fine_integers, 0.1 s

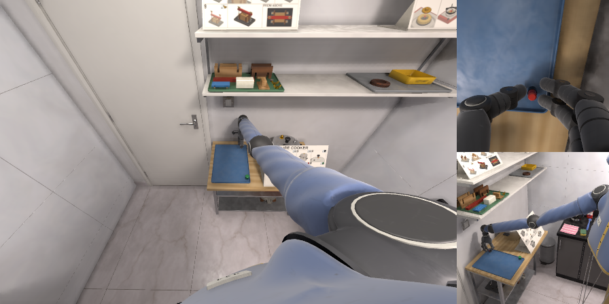R 1002 -591 38, 0 0 -100, 90 -43 0, 19, tips 0 -22 176, 15 20 178, -15 20 178. Base. Head -26 44. Camera 134 -44 951, 64 -31 -70, -44 -90 0
100163,-59101,3807,26550,16714,28,1932,0,-2176,17645,1517,2021,17779,-1517,1991,17794,0,0,0,-4524,7692

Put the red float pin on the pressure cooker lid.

100242,-59230,3565,26523,16684,67,1995,0,-2243,17645,1517,2009,17741,-1517,2006,17763,-8,-2,-1,-4505,7687
